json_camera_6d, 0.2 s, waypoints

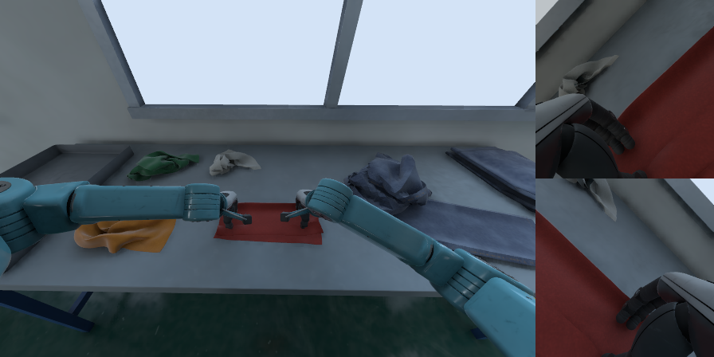R 106 121 556, 0 75 66, 0 -66 75, 40, tips 15 20 124, 21 74 125, 4 77 125. L -111 126 552, 0 75 66, -1 66 -75, 30, tips 15 -25 123, 21 -67 124, 4 -72 124. Base. Head 0 40. Camera 467, 0 -77 -64
{"right": {"position": [0.106, 0.121, 0.556], "rotation": [-1.000, 0.001, -0.001, -0.001, -0.658, 0.753], "gripper": 0.040, "thumb": [0.015, 0.020, 0.124], "index": [0.021, 0.074, 0.125], "middle": [0.004, 0.077, 0.125]}, "left": {"position": [-0.111, 0.126, 0.552], "rotation": [1.000, 0.006, -0.006, -0.008, 0.656, -0.754], "gripper": 0.030, "thumb": [0.015, -0.025, 0.123], "index": [0.021, -0.067, 0.124], "middle": [0.004, -0.072, 0.124]}, "base": [0.000, 0.000, 0.000], "head": [0.000, 0.699]}

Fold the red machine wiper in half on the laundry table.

{"right": {"position": [0.106, 0.122, 0.557], "rotation": [-1.000, 0.001, -0.001, -0.001, -0.659, 0.752], "gripper": 0.055, "thumb": [0.015, 0.010, 0.124], "index": [0.021, 0.080, 0.125], "middle": [0.004, 0.080, 0.125]}, "left": {"position": [-0.112, 0.127, 0.554], "rotation": [1.000, 0.006, -0.004, -0.007, 0.658, -0.753], "gripper": 0.055, "thumb": [0.015, -0.009, 0.125], "index": [0.021, -0.080, 0.126], "middle": [0.004, -0.080, 0.125]}, "base": [0.000, 0.000, 0.000], "head": [0.000, 0.699]}
